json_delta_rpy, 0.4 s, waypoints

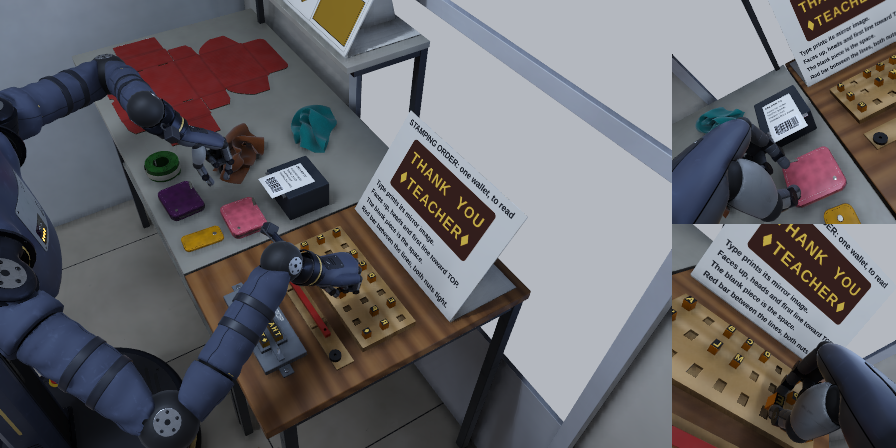R 639 -255 77, 14 2 -99, 98 13 14, 3, tips 15 33 124, 16 58 125, 6 44 66, -10 40 59, -21 40 53. L 483 92 142, 3 -24 -97, -99 -13 0, 11, tips 15 -28 124, 15 -65 125, 6 -44 74, -10 -40 66, -22 -39 59. Camera 346 -934 1061, 26 63 -73, 92 -38 0

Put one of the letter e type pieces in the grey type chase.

{"right": {"position": {"x": -93.9, "y": 1.2, "z": -0.6}, "rotation": {"roll": 0.1, "pitch": 0.5, "yaw": 0.1}, "grip": 0.00, "thumb": {"thumb_x": 1.1, "thumb_y": 11.5, "thumb_z": -3.5}, "index": {"index_x": 1.8, "index_y": -10.1, "index_z": -3.9}, "middle": {"middle_x": 0.0, "middle_y": 1.1, "middle_z": -3.0}, "ring": {"ring_x": 0.0, "ring_y": 1.6, "ring_z": -2.8}, "little": {"little_x": 0.0, "little_y": 0.9, "little_z": -1.0}}, "left": {"position": {"x": 0.0, "y": 0.2, "z": 0.2}, "rotation": {"roll": 0.0, "pitch": -0.1, "yaw": 0.0}, "grip": 0.12, "thumb": {"thumb_x": 0.1, "thumb_y": 0.1, "thumb_z": 0.0}, "index": {"index_x": -0.2, "index_y": -0.6, "index_z": 0.1}, "middle": {"middle_x": -0.1, "middle_y": 0.1, "middle_z": 0.0}, "ring": {"ring_x": 0.0, "ring_y": -0.1, "ring_z": 0.0}, "little": {"little_x": 0.2, "little_y": 0.0, "little_z": 0.0}}}
